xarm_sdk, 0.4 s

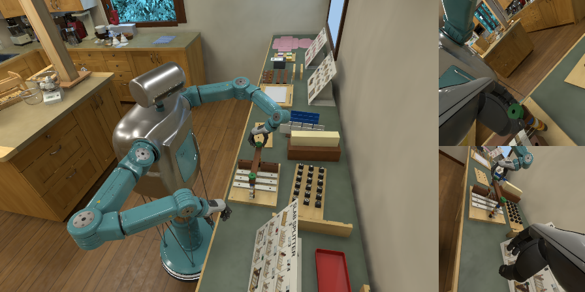R 358 -310 1074, 0 0 -100, 71 70 0, 33, tips 15 23 124, 22 70 125, 4 71 125. L 443 204 1041, -1 -1 -100, 100 -10 -1, 29, tips 15 -23 124, 21 -68 126, 3 -66 125. Base. Camera 582 -832 1893, -25 73 -63, 96 25 -9
right.set_servo_cartesian([358.0, -309.8, 1074.4, 179.7, 0.0, 134.7])
right.set_gripper_position(290)
right.move_thumb(14.9, 22.8, 124.3)
right.move_index(21.5, 70.4, 125.1)
right.move_middle(4.1, 70.8, 125.1)
left.set_servo_cartesian([443.3, 204.3, 1040.6, -179.2, 0.4, 84.4])
left.set_gripper_position(260)
left.move_thumb(15.1, -22.6, 124.4)
left.move_index(20.7, -68.0, 125.6)
left.move_middle(3.4, -65.9, 124.8)
base.move(0.0, 0.0, 0.0)

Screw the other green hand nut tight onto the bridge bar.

right.set_servo_cartesian([358.0, -309.4, 1074.2, 179.7, 0.0, 134.7])
right.set_gripper_position(288)
right.move_thumb(14.7, 23.0, 123.9)
right.move_index(21.6, 69.6, 125.6)
right.move_middle(3.9, 70.7, 124.7)
left.set_servo_cartesian([443.6, 205.4, 1038.1, -179.1, 0.4, 84.4])
left.set_gripper_position(403)
left.move_thumb(14.9, -13.5, 124.4)
left.move_index(20.7, -77.8, 125.4)
left.move_middle(3.5, -77.8, 124.8)
